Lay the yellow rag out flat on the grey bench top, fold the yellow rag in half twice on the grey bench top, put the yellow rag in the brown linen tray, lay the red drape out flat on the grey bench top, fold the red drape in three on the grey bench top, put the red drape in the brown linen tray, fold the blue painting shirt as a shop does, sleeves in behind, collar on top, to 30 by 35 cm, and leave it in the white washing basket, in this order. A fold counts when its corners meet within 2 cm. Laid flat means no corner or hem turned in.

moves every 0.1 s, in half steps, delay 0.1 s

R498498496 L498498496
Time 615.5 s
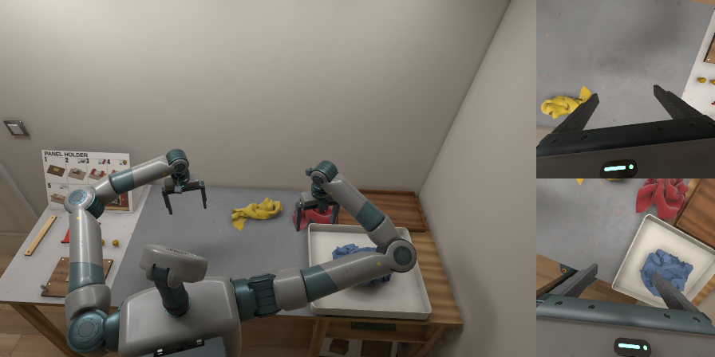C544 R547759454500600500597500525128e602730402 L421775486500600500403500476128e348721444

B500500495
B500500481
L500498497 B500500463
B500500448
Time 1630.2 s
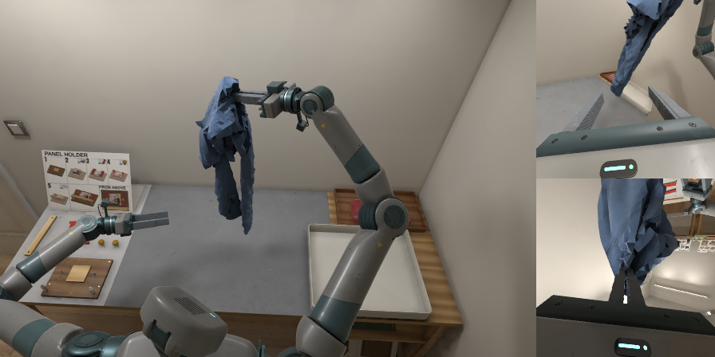C544 R477634477418526552447500415006e575669390 L412753457595512528529444423104e306741364

Re496498499 L580548537540510515500
L582546537540508515500
L585546537540508515500
L588544534540510515500
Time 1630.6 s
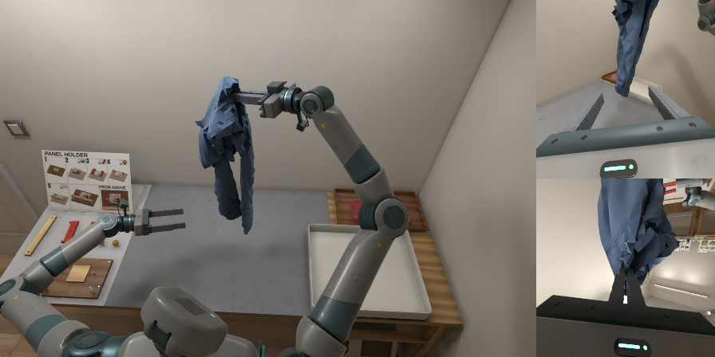C544 R477634477418525552447500415006e575669390 L425761464596513525528465411104e314749375

L589542533540510515500
L589538530539510517500
L575530525532508513500
L553520519523506510500
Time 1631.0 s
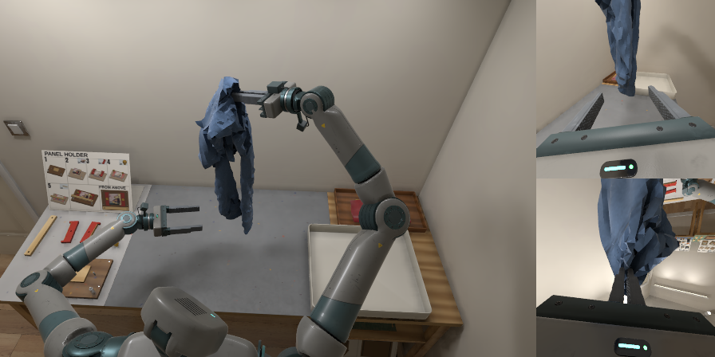C544 R477634477418525552447500415006e575668390 L440769470596516522524491403104e327757387

L529512510
hold
L504500498503500500500
hold
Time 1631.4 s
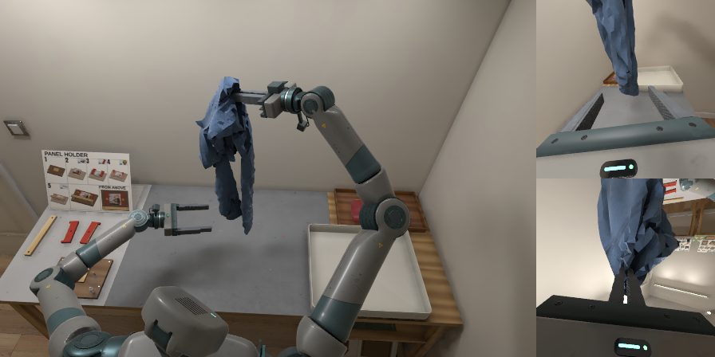C544 R477634477418525552447500415006e576668390 L446771472596518521522499402104e330758389

hold
hold
hold
hold
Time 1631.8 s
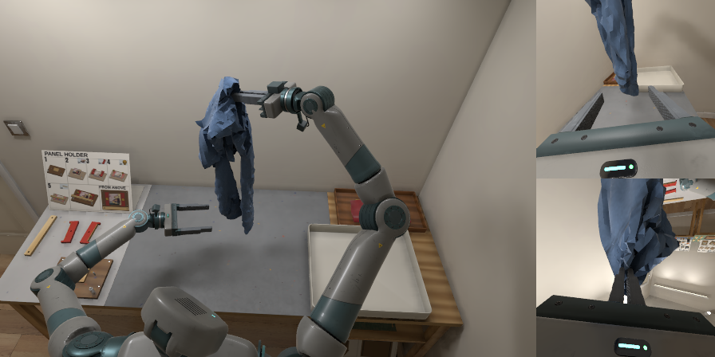C544 R477634477418525552447500415006e575668390 L446771473596517522522500402104e330758389

hold
hold
hold
hold
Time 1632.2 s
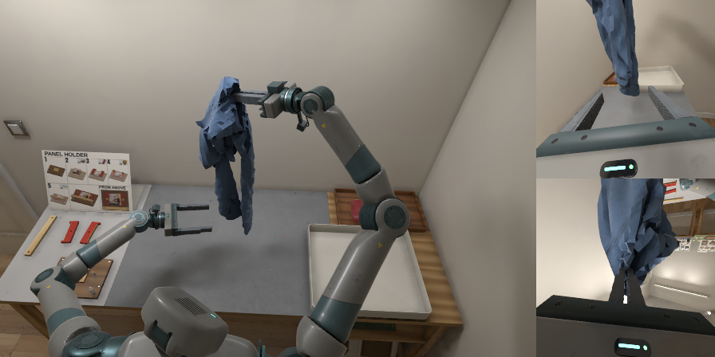C544 R477634477418525552447500415006e575668390 L446771472596517522522500402104e330758389

hold
hold
hold
hold
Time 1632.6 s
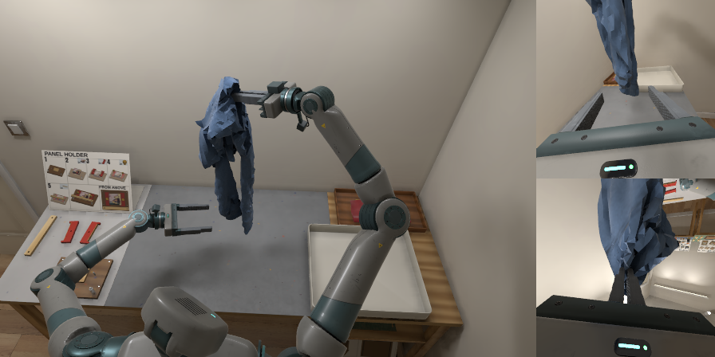C544 R477634477418525552447500415006e575668390 L446771472596517522522500402104e330758389

hold
hold
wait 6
L510498501
L523498505
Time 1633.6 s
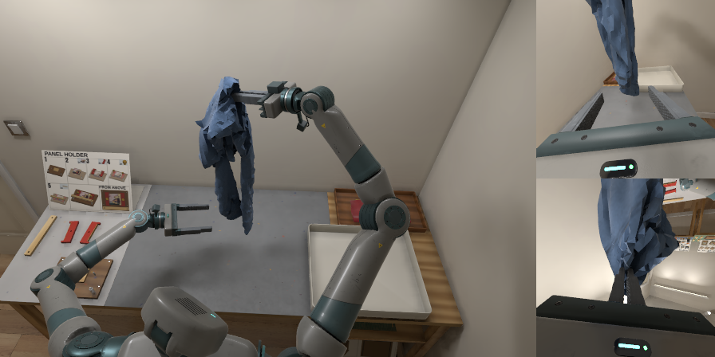C544 R477634477418525552447500415006e575668390 L446771473596517522522500402104e330758389

L540498509
L554496512
L564496512
L568498511
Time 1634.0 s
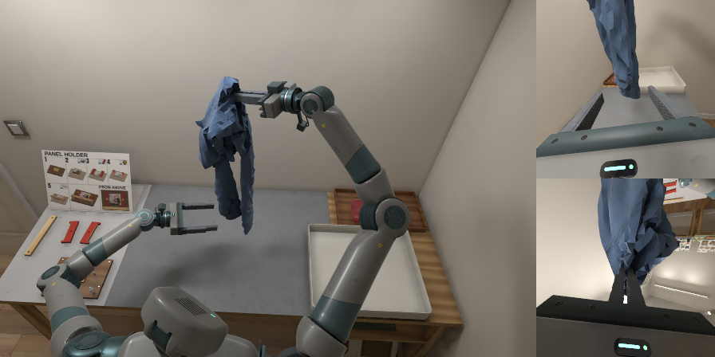C544 R477634477418525552447500415006e575668390 L452771474596517521522500402104e333759392

L567500512
L566500514
L566498514501498501500
L563500514
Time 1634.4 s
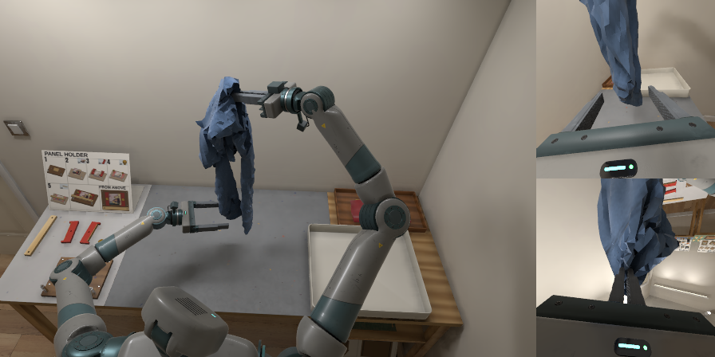C544 R477634477418525552447500415006e575668390 L464772477596517522522500402104e343759399

L554500509
L539500508
L521500503
hold
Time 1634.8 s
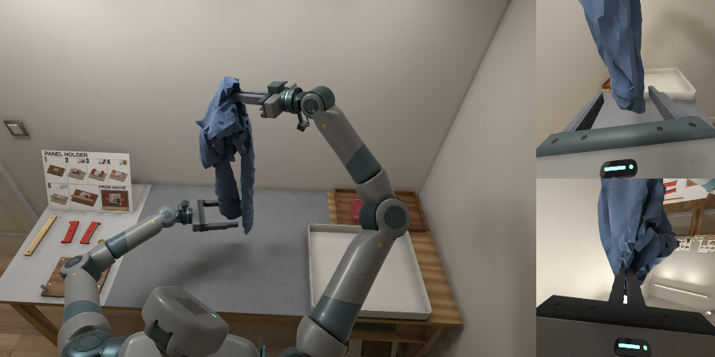C544 R477634477418525552447500415006e576668390 L472772479596517522522500403104e348759402

hold
hold
hold
hold
hold
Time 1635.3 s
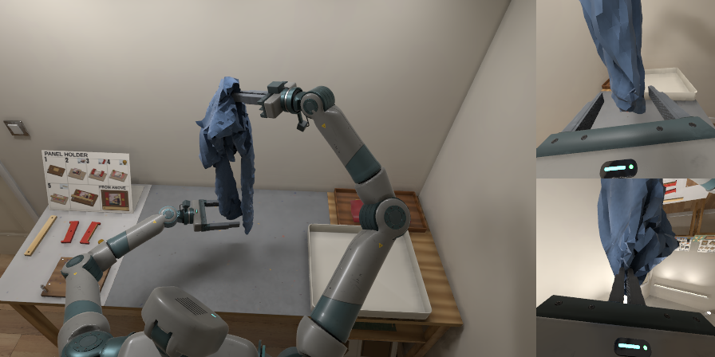C544 R477634477418525552447500415006e576668390 L472772479596517522523500403104e348759402

L499498499
hold
hold
hold
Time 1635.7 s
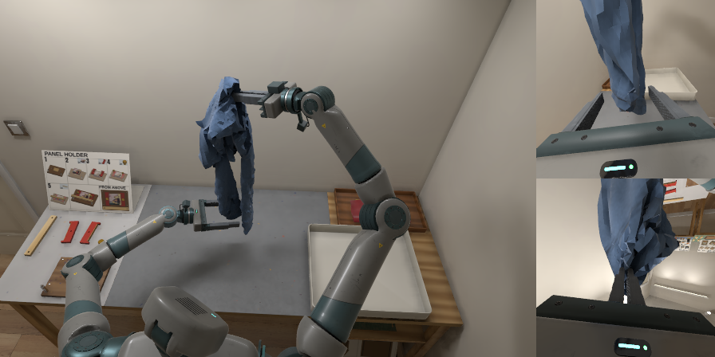C544 R477634477418525552447500415006e576668390 L472772479596517522523500403104e348759402

hold
L500498497500500500460
L500498497500500500460
L500496497500500500460
L500496497500500500476
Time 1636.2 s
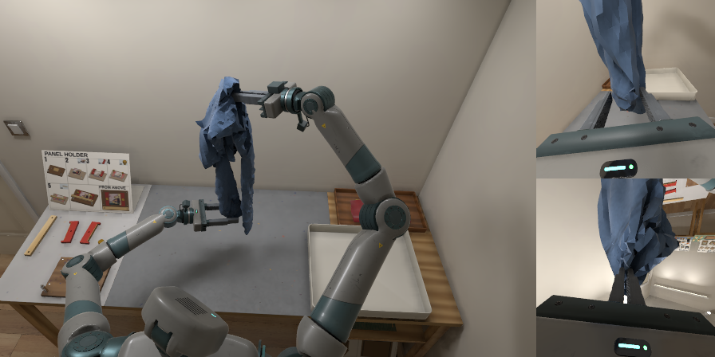C544 R477634477418525552447500415006e576668390 L472772479596517522523500403054e348759402

hold
hold
hold
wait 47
L500498497500500500490
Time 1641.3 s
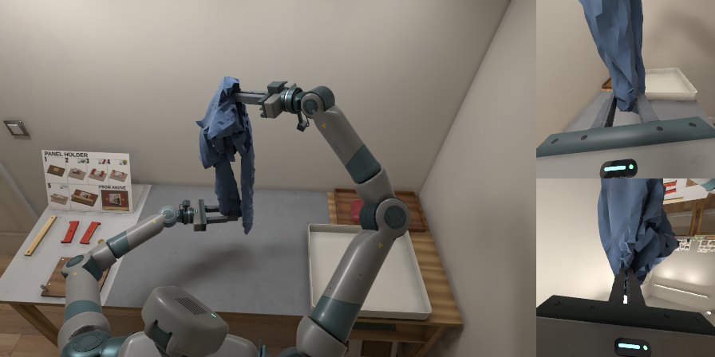C544 R477634477418525552447500415006e576668390 L472772479596517522523500403040e348759402

L500498497500500500490
L500498497500500500490
L500498497500500500490
L500498497500500500490
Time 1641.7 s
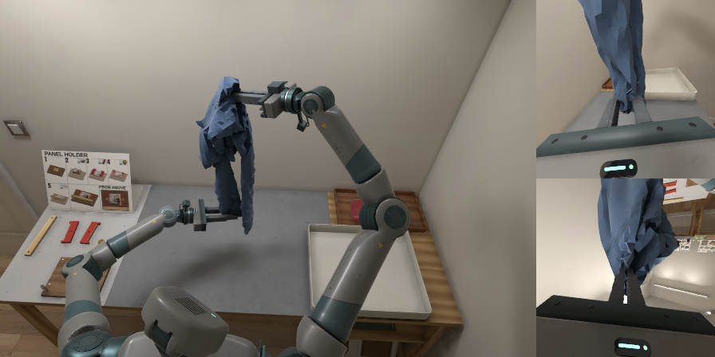C544 R477634477418525552447500415006e576668390 L472772479596517522523500403020e348759402

L500498497500500500490
L500498497500500500495
L500498497500500500495
L500496497500500500495
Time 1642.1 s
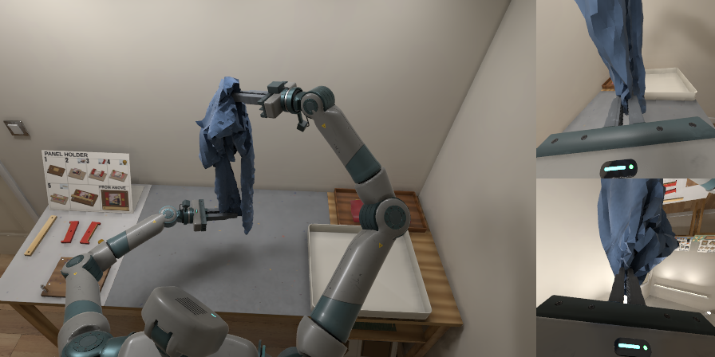C544 R477634477418525552447500415006e576668390 L472772479596517522523500403010e348759402

hold
hold
hold
hold
hold
L500498497
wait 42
L500498497500500500505
hold
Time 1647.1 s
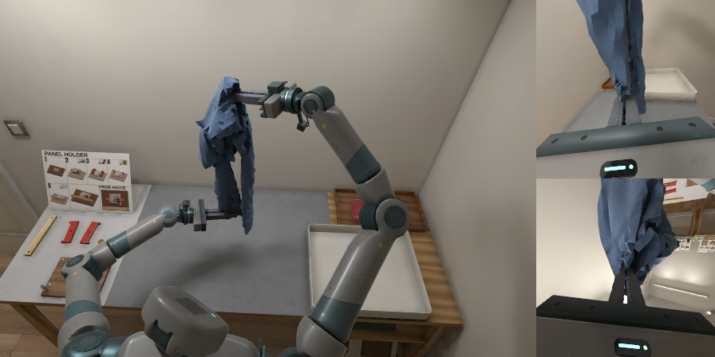C544 R477634477418525552447500415006e576668390 L472772479596517522523500403003e348759402

hold
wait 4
L500496497500500500495
hold
hold
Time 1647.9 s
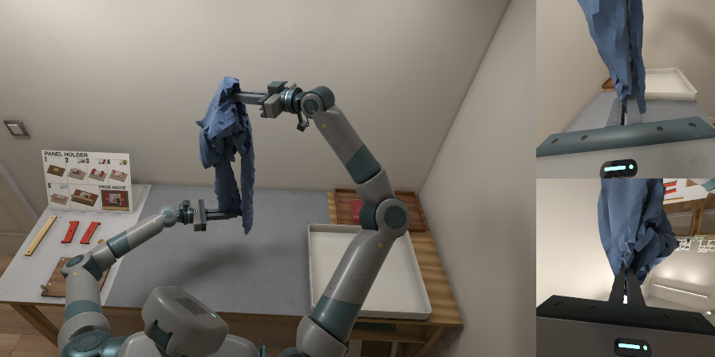C544 R477634477418525552447500415006e576668390 L472772479596517522523500403003e348759402

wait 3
L500498497
hold
hold
R517500496 L498498496
R535506497500500500500 L496496496
R565514500499498499500 L491492495
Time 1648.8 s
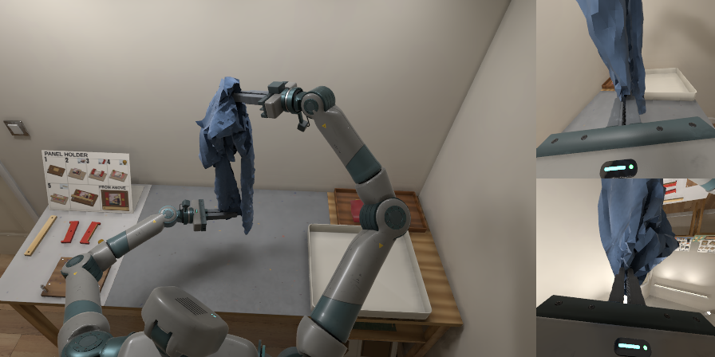C544 R479635477418526552447500415006e577669389 L471772479596517522523500403003e348759402

R589522500 L485488492503500500500
R602530501497496497500 L478486491
R605536501497494497500 L471484490
R602544504497494494500 L463480488e475486488
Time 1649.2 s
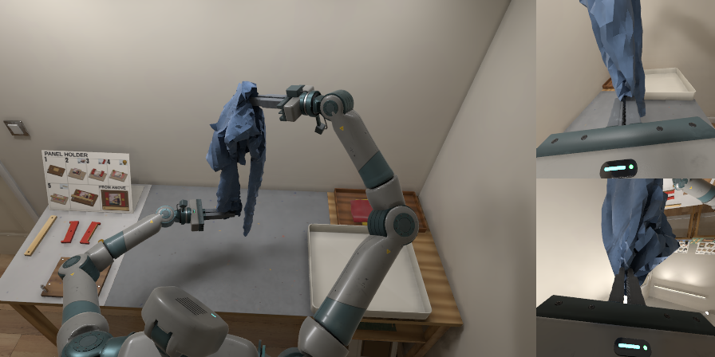C544 R492639477418527550448500415006e582673387 L469771478596517522523501403003e346759401

R596556504495494493500 L453478487500502500500
R582572507495494490500 L437470483
R564586507494492489500 L423466484
R540596504492492488500 L410460483
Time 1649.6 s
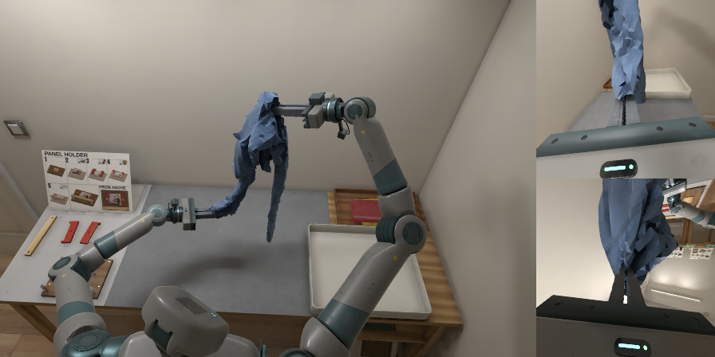C544 R508648479418532547451500413006e588679386 L461767477596517522522501403003e340756399

R521596500491492486500 L403458482
R511594497492492485500 L396456481
R505592494492492485500 L396452478
R503592494492494485500 L393454475
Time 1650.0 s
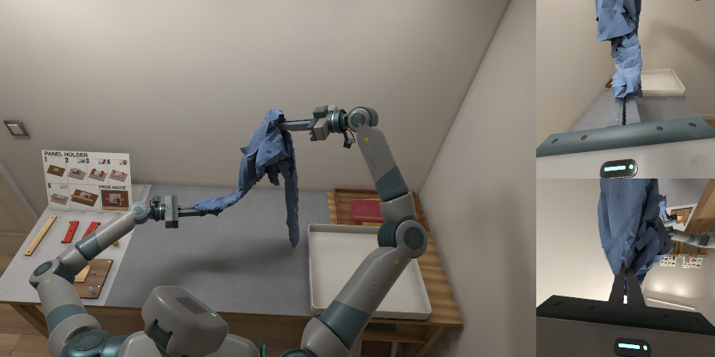C544 R512666479419541541455500411006e591687386 L443760474596518522522501403003e328751390

R500596497492494485500 L391456474
R493598499492494485500 L391462474
R480602498492492485500e495526512 L393464475e451474453
R463604499492492485500 L398468478
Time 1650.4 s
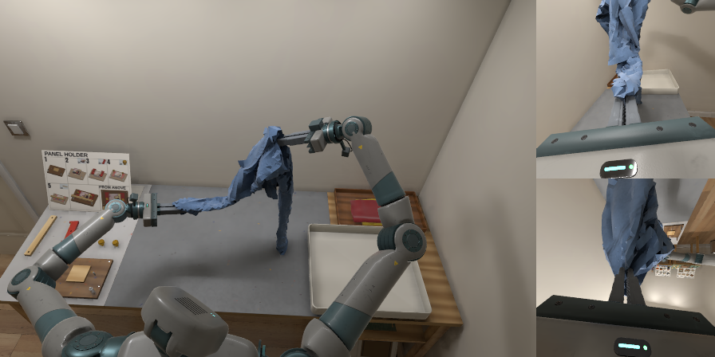C544 R511681480421549537458500409006e592691386 L428754471596518522522501403003e320748384

R449602500494494486500 L403470482
R438596500495494487500 L407474483
R434590502495494487500 L411478484
R428584502497494489500 L418480483
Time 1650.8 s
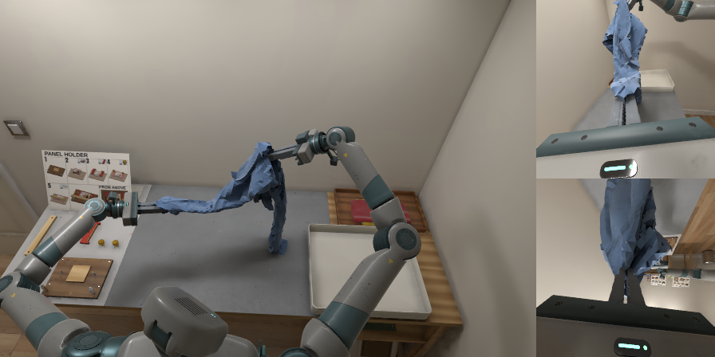C544 R503697480424557532461500408006e590694389 L412750468596517522522501402003e313744376

R426580501495494490500 L426484484
R423574498497496492500 L431488486
R426570498497496492500 L436490488
R436556496498496493500 L450492490
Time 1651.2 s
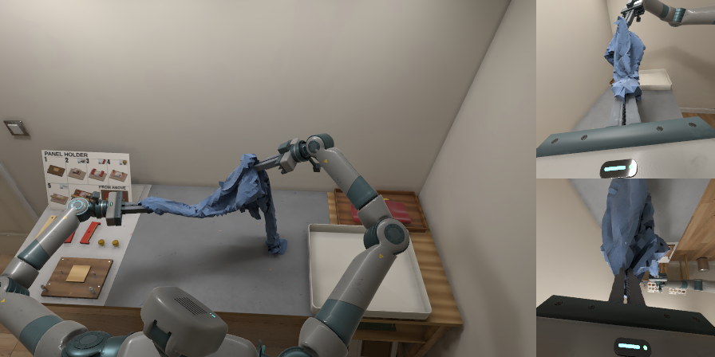C544 R489712481427562528464500407006e584698395 L398748466596517522522500402003e308741370

R453542498 L464494492
R473522497
R490510496
R498500496500500500500
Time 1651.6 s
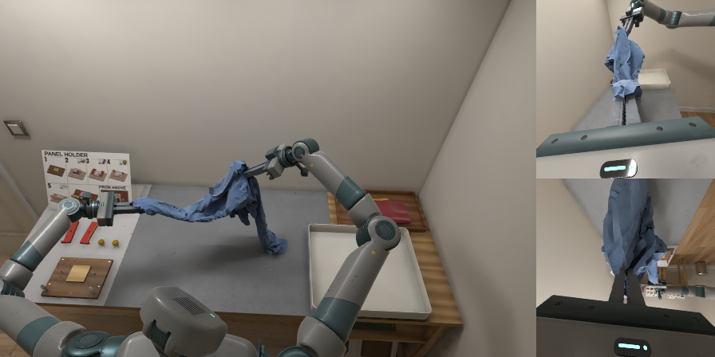C544 R483718481428564527465500406006e581700398 L393747465596517522522500402003e307741368

hold
hold
hold
hold
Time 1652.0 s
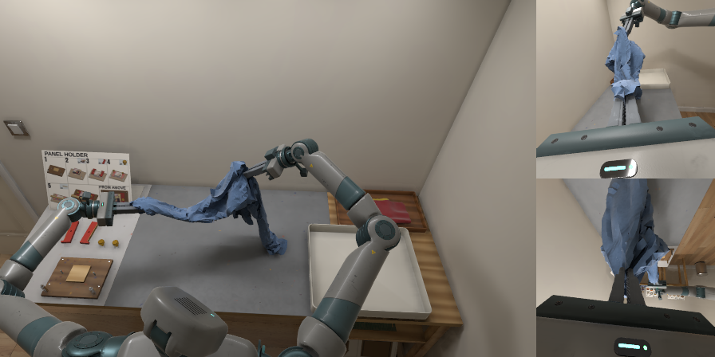C544 R483718481428565527465500406006e581699398 L393747465596517522522500402003e307741368

hold
R507498495
L504496496
hold
